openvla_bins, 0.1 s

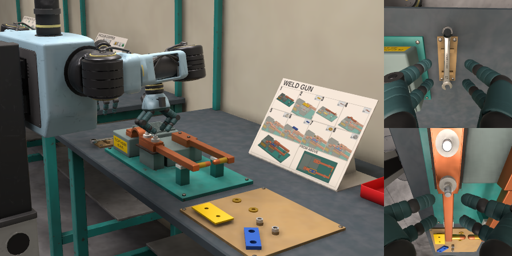R -107 22 1718, 8 99 13, 84 -14 52, 32, tips 19 -24 109, 19 24 109, -19 24 109, -19 -24 109. L -322 -72 2002, 0 95 31, -54 -26 80, 49, tips 19 33 131, 19 -32 131, -19 -32 131, -19 33 131. Base. Camera 611, 1 -96 -27

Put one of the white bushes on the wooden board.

128 131 129 128 128 128 73 128 128 128 128 128 128 128 128 128 128 128 128 128 128 128 128 128 128 113 128 128 128 128 128 128 128 128 128 128 128 128 128 128 128
